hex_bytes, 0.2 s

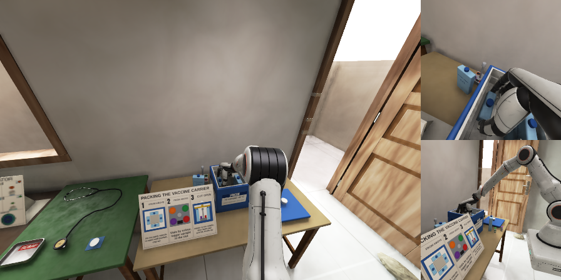R 70 723 741, -25 97 -5, -20 0 98, 56, tips 21 13 177, 21 118 178, 9 63 89, -14 60 80, -31 59 72. Base. Camera 900, 0 47 88, 100 0 0

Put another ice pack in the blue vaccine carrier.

7FD80880A800800800B137EB70D81B7E78EB81D8008008008018137FF800800800800800800
